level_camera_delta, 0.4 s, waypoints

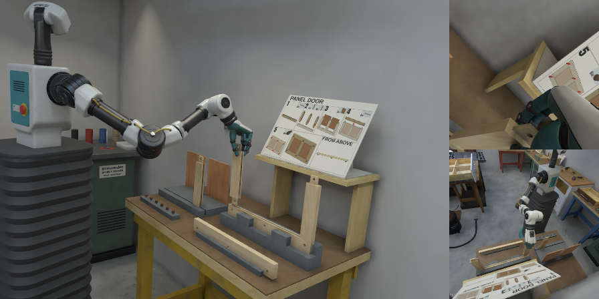R 89 294 1508, 14 97 -20, 78 1 63, 14, tips 15 26 124, 24 56 126, 6 56 125, -10 42 56, -22 41 51. Base. Camera 607, 1 19 98, 100 -8 0

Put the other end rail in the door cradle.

R501503501503500501486t501513496i498494498m500494497r500500500l500500500 B500501500
